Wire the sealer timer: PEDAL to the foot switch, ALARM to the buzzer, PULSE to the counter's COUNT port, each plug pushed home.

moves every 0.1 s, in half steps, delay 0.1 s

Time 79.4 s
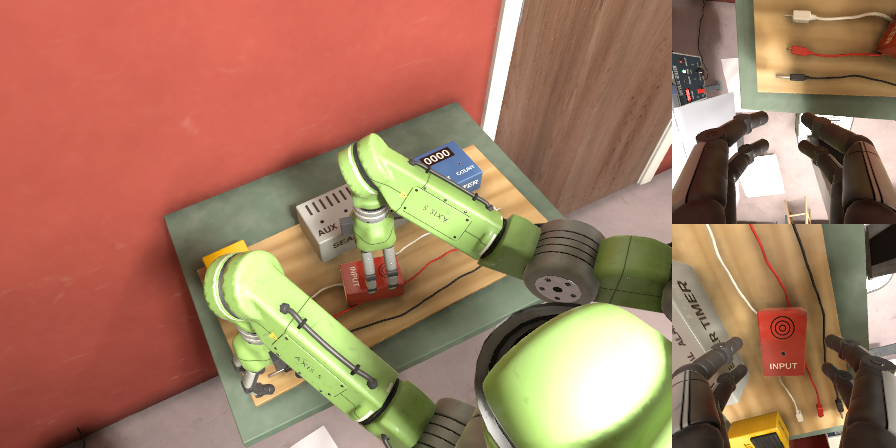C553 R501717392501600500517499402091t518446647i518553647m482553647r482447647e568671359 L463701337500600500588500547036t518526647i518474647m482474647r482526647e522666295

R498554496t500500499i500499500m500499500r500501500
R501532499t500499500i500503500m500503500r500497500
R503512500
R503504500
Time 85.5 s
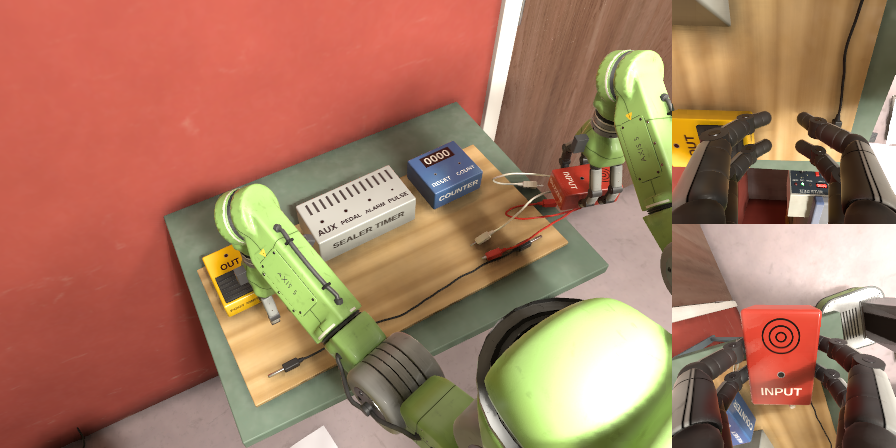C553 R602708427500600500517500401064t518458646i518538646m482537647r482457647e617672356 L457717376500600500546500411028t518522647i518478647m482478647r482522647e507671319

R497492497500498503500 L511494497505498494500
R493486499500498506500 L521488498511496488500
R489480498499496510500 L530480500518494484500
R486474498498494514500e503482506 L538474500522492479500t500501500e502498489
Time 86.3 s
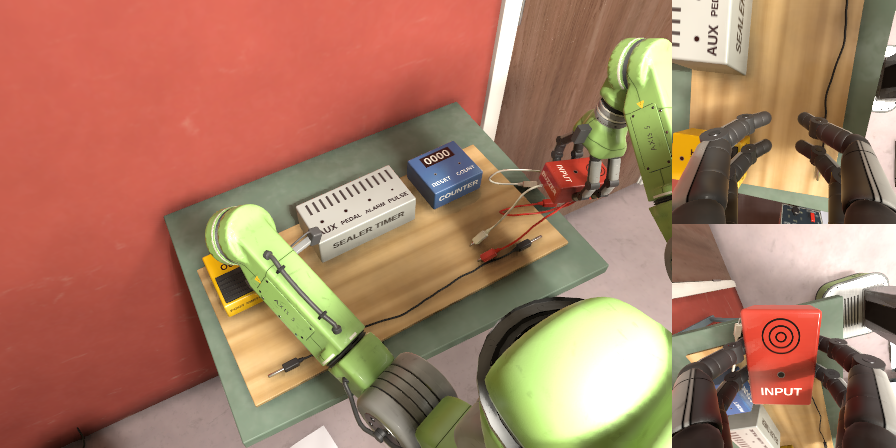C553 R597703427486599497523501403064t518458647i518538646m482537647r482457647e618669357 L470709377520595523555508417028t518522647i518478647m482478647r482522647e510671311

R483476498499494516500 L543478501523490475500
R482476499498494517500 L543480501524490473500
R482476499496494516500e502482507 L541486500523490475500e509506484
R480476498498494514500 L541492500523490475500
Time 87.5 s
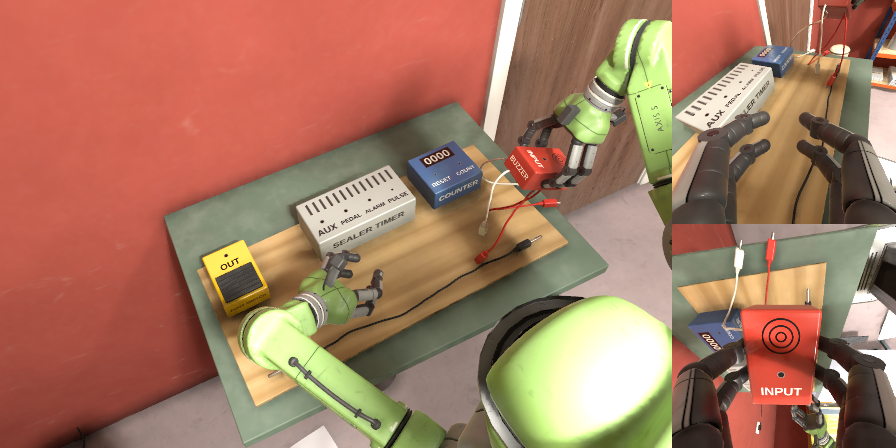C553 R578692425457589489534505406064t518458646i518538646m482537647r482457647e617666362 L498707382550547573578511439032t518524647i518476647m482476647r482524647e529681291

R466484490498496511500e494500503 L540514501524490476500
R466482490498496511500 L540512501524490476500i500499500m500499500r500501500
R466484490499496510500 L543512501524490476500
R466484490500496511500 L545510501524490476500
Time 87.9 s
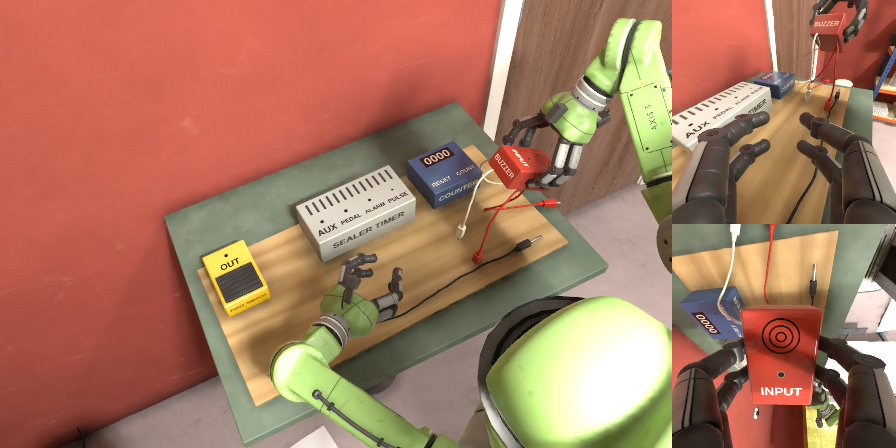C553 R570690424451586486537506407064t519458646i518538646m482537646r482457647e616667363 L506709383551524583584507446033t518524647i518476647m482476647r482524647e536685285

R466486490500496511500 L544512502524490476500
R467484491499496510500 L541514503523490478500t500501500
R473486494499498507500 L530512500518492484500
R483490495500498506500 L517506499511496488500
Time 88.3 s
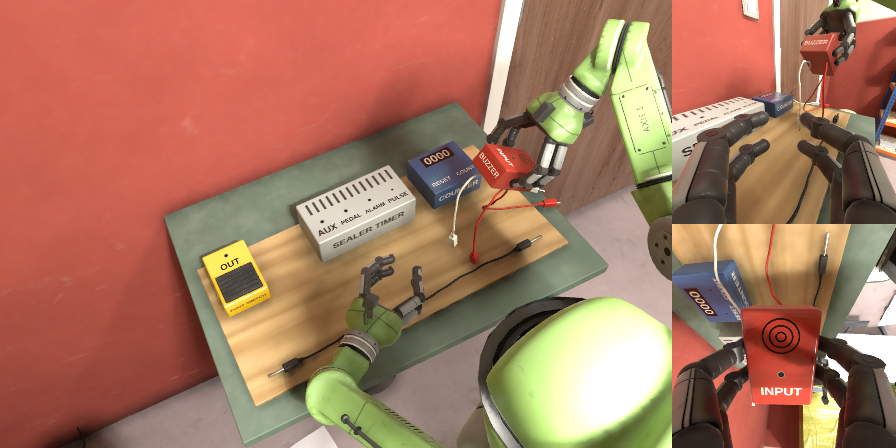C553 R562688423445582484538508408064t519458646i518538646m482537647r482457647e614669365 L515711384547504588588501453034t518525647i518475647m482475647r482525647e542687281

L507502498505498494500
R500494497
hold
hold
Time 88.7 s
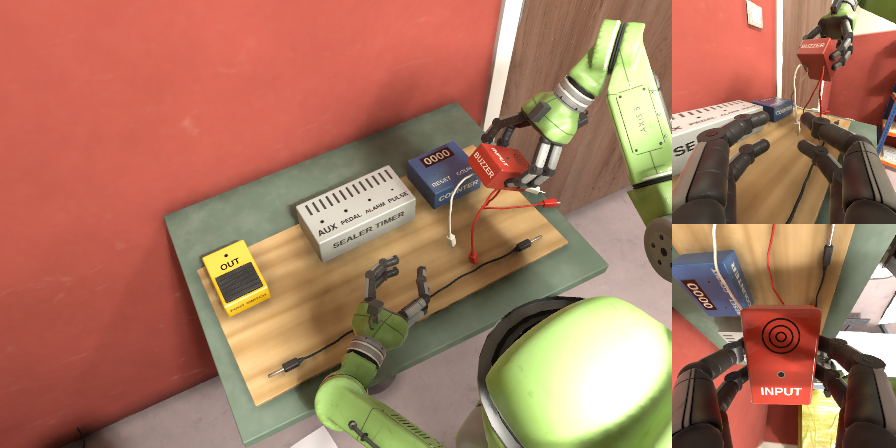C553 R561687422444582484539509408064t519458646i518538646m482537647r482457647e614670365 L515711384546500589589500454034t518525647i518475647m482475647r482525647e542688280

hold
hold
R500494494 L500498497
hold
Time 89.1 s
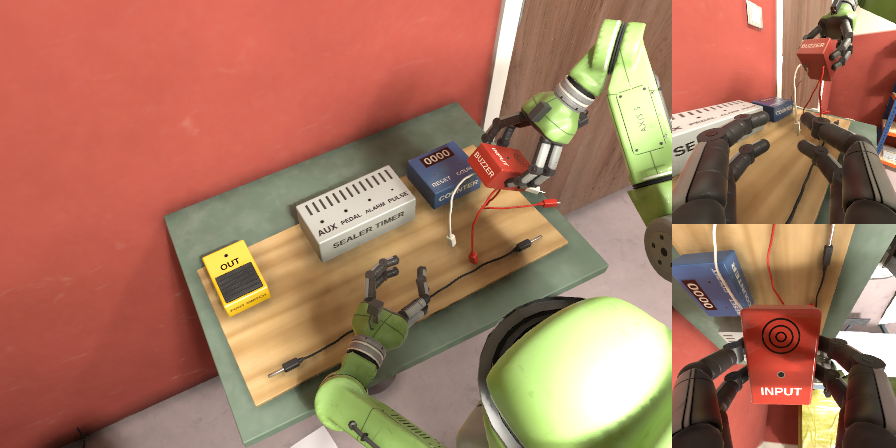C553 R561687422444582484539509408064t519458646i518538646m482537647r482457647e614670365 L515711384546501589589500454034t518525647i518475647m482475647r482525647e542688280

hold
hold
R500490497500500503500 L506498503501502499500
R501486496502500504500 L510496509501504499500
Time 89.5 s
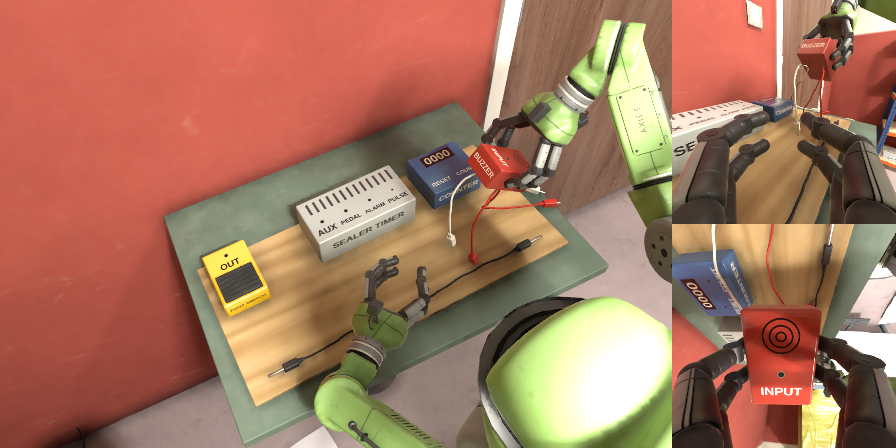C553 R561687422444581484539509408064t519458646i518538646m482537647r482457647e614670365 L515711384546500589589500454034t518525647i518475647m482475647r482525647e542688280

R503480497504500504500 L516494518500506500500
R503476497506500505500 L522494523500506500500
R501474496505500507500 L524494524500508500500
R501476496505500507500 L525494523500508500500
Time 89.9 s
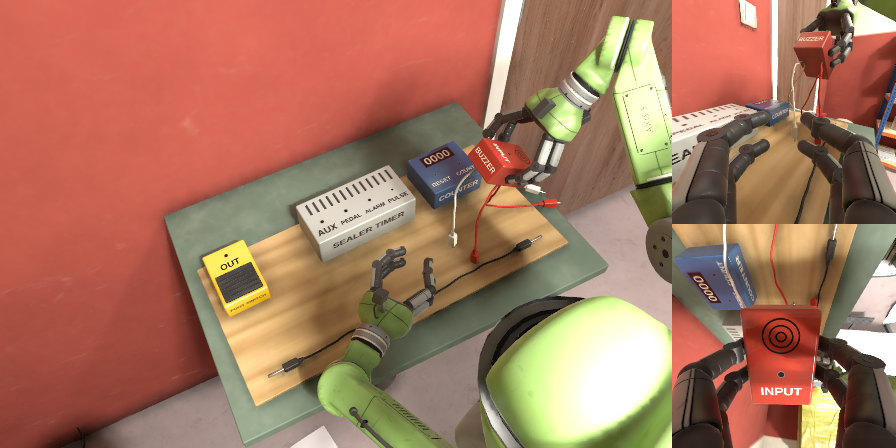C553 R561684422441580486538513409064t519458646i518538646m482537647r482457647e614670364 L519711389550500587587499450034t518525647i518475647m482475647r482525647e540688281

R503476497505500507500 L526494522501506501500
R503476497505498507500 L528494523501506501500
R504476496505498507500 L527492524500508500500
R504474496505500507500 L525494526500508500500
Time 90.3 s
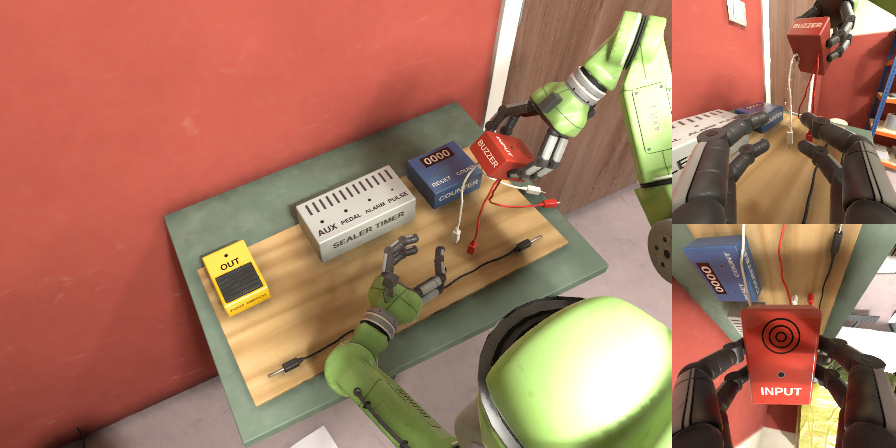C553 R561680422438577488538517409064t519458646i518538646m482537647r482457647e615670364 L525709394555500584584500445034t518525647i518475647m482475647r482525647e537688283

R503474497506500505500 L525494526500508500500
R501476496506500505500 L524496524500506500500
R501480496503500506500 L519496518500504500500
R503486497502500504500 L513498509500504500500
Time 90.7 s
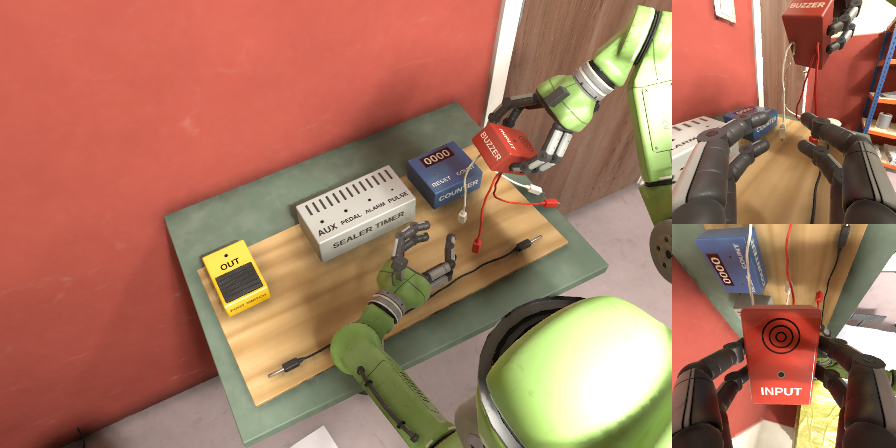C553 R561675422434575491537522410064t519458646i518538646m482537647r482457647e616671364 L531709400559500581581500441034t518525647i518475647m482475647r482525647e534689287

Re501494499 Le496502507
hold
L500498497
hold
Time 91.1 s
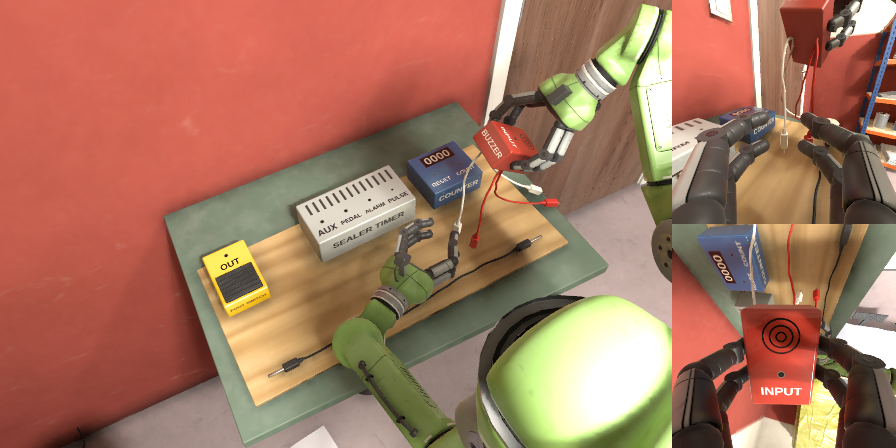C553 R561675422434574492537523410064t519458646i518538646m482537647r482457647e616670363 L531709401560500580580500440034t518525647i518475647m482475647r482525647e534689288

hold
L504504504499500501500
L510512512497500503500t500499500
L516518518496502504500
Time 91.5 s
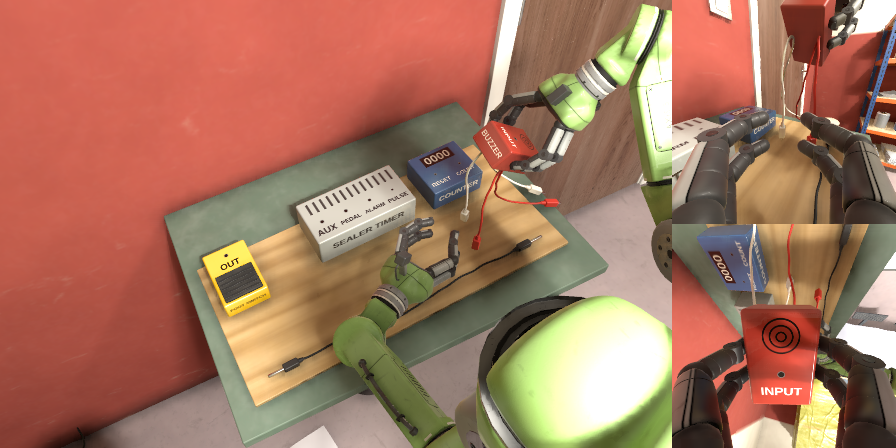C553 R561674422434574492537523410064t519458646i518538646m482537647r482457647e616670363 L532710402560501580580500440034t518525647i518475647m482475647r482525647e534689288

L521522522493502505500i500501500m500501500r500499500
L525524526493502505500t500499500
L524520530495502506500t500498500i500502500m500502500r500498500
L525516531496502504500t500496499i500505499m500505499r500495499
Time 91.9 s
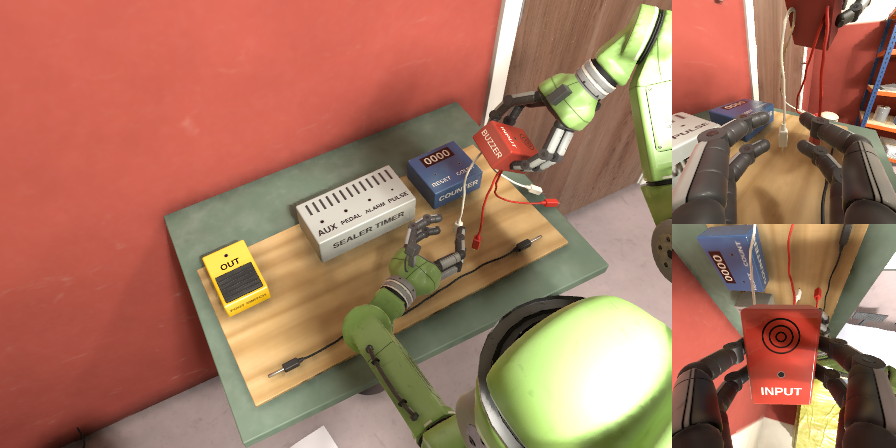C553 R561674422434574492537523410064t519458646i518538646m482537647r482457647e616670364 L537715408561506579579500438032t518524647i518476647m482476647r482524647e532690292

L525512531t500498500i500502500m500502500r500498500
L519508523
L512502514
hold
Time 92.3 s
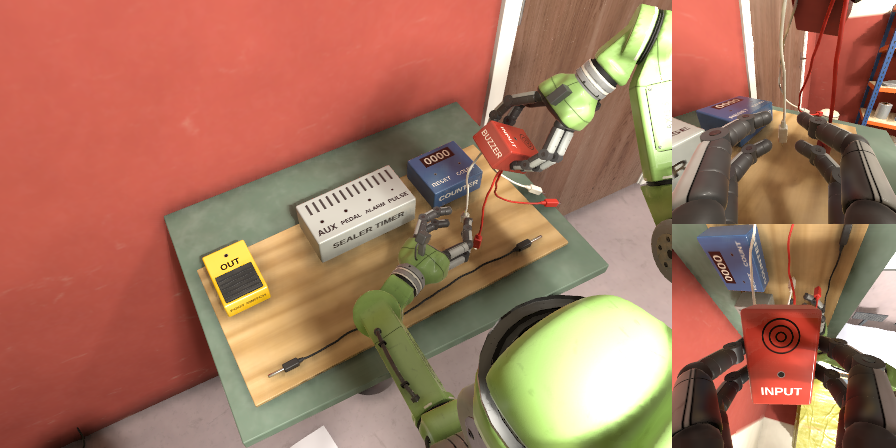C553 R561675422434574492537523410064t519458646i518538646m482537647r482457647e616670363 L541717414562508578578500438027t518522647i518478647m482478647r482522647e530690297

hold
hold
L500496497
hold
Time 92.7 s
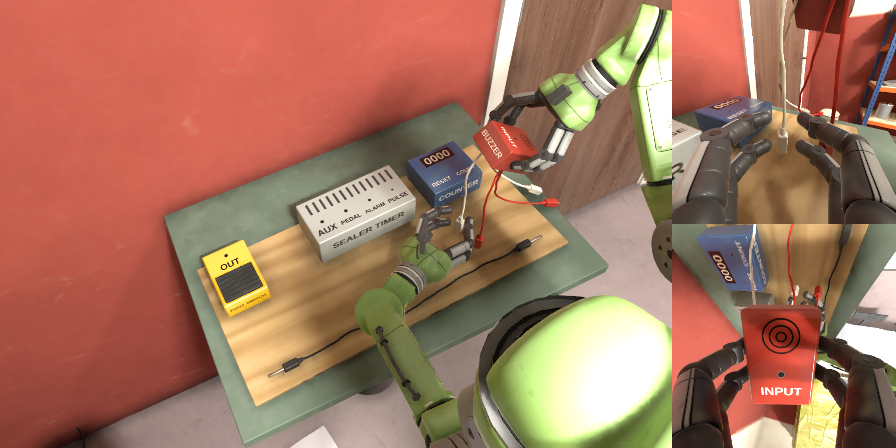C553 R561674422434574492537523410064t519458646i518538646m482537647r482457647e616670363 L542717415562508578578500438027t518522647i518478647m482478647r482522647e530690297

hold
L500496497
hold
hold
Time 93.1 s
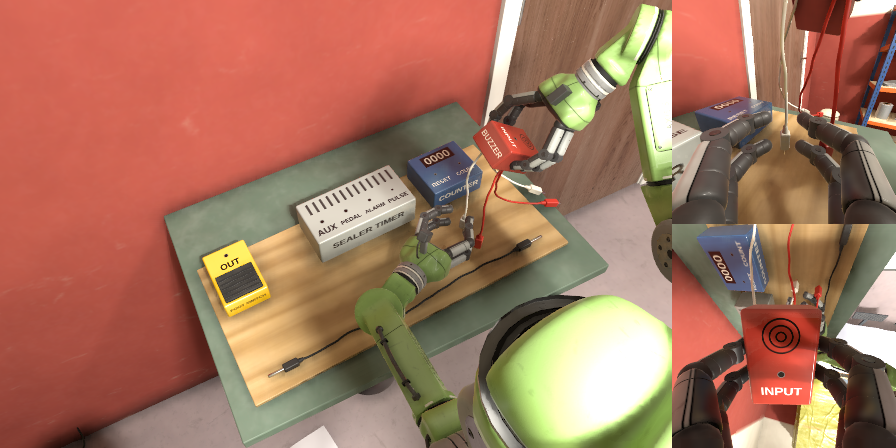C553 R561675422434574492537523410064t519458646i518538646m482537647r482457647e616670363 L542717415562508578578500438027t518522647i518478647m482478647r482522647e530690297

hold
hold
hold
hold
